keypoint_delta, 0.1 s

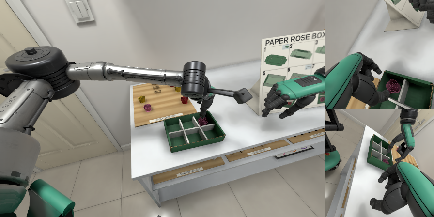R 340 313 269, -14 99 1, -99 -14 8, 25, tips 14 19 125, 15 75 125, 7 43 74, -10 40 66, -22 40 59. L 132 324 323, 4 100 6, -55 7 -83, 26, tips 15 -18 124, 15 -75 126, 7 -43 74, -10 -41 65, -22 -39 59. Base. Head 23 29. Camera 1189, -7 68 73, 99 10 0

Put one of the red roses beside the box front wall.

R500500500504500499495499500t500500500i500500500m499500500r500500500l500500500 L489501522505501490510501497t500502500i500498500m500500501r500500500l500500500 B500500500
